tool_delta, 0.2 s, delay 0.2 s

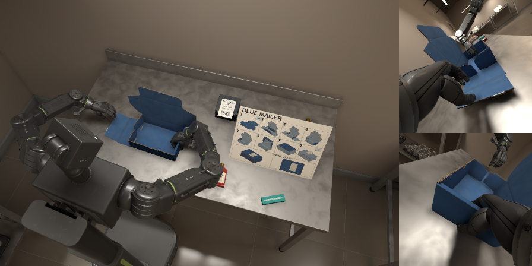R -112 1428 735, -7 98 -20, -94 0 34, 18, tips 12 24 105, 17 53 105, 4 57 105, -10 52 102, -24 54 92. L -473 1372 881, 38 91 -15, -92 39 9, 30, tips 13 -18 104, 18 -60 105, 3 -61 105, -10 -61 102, -23 -63 92. Base. Camera 1444, 0 87 50, 100 0 0

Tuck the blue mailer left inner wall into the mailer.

R502498518500506501485t501506499i500500500m500501500r500501500l501500500 L497506506501500499501t500500500i500498500m500499501r500500500l500500500 B500500500
